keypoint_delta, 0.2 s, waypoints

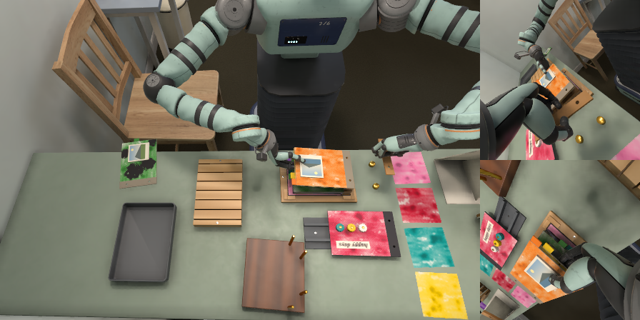R 135 794 388, 98 14 -16, -15 99 -2, 11, tips 14 31 103, 20 55 106, 5 54 105. L 362 765 386, 0 100 0, 100 0 -1, 9, tips 14 -23 91, 15 -53 92, 5 -37 55. Base. Camera 883, -5 89 45, 100 5 0

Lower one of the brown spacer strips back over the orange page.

R500487488499517503492525506t500499500i500501500m500501500 L501500500490500500509500500t500498499i501505498m500500500 B500500500
